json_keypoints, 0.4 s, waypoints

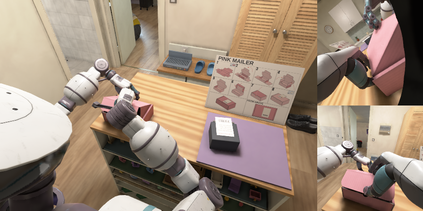R 612 164 1046, 27 49 -83, 95 -1 30, 56, tips 22 19 153, 30 96 155, 6 96 154. L 773 216 926, -1 -34 -94, 6 94 -34, 34, tips 21 -31 153, 30 -85 154, 6 -85 155. Base. Camera 78 -266 1649, 67 29 -68, 38 -93 -3
{"right": {"points": [580.0, 105.3, 1145.1, 575.4, 164.8, 1034.2, 648.3, 164.2, 1057.3], "thumb": [21.6, 19.3, 153.2], "index": [29.7, 96.1, 154.7], "middle": [5.9, 96.0, 154.3]}, "left": {"points": [774.8, 257.1, 1038.9, 774.9, 241.4, 916.9, 771.7, 191.2, 935.1], "thumb": [21.3, -31.1, 153.2], "index": [30.0, -84.7, 154.3], "middle": [5.7, -85.4, 154.8]}, "base": [0.0, 0.0, 0.000]}

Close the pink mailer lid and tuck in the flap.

{"right": {"points": [598.5, 104.2, 1126.8, 596.1, 164.0, 1016.2, 667.5, 163.4, 1039.9], "thumb": [21.1, 19.7, 153.2], "index": [29.7, 96.9, 154.9], "middle": [5.7, 94.3, 155.4]}, "left": {"points": [775.0, 257.0, 1039.0, 775.1, 241.3, 917.1, 772.0, 191.2, 935.2], "thumb": [21.4, -31.2, 153.2], "index": [30.0, -84.2, 154.0]}, "base": [-0.2, 0.3, 0.000]}
